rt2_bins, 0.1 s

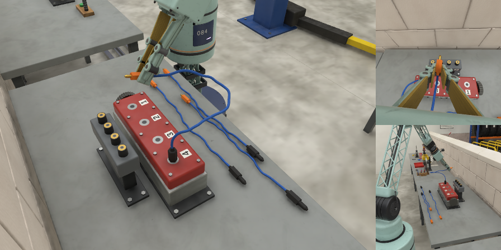R 727 -596 355, 8 -61 -79, -99 6 -15, 16. Camera 1327 -846 798, -61 38 -70, 53 85 0

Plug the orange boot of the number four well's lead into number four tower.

0 128 118 117 125 136 132 255
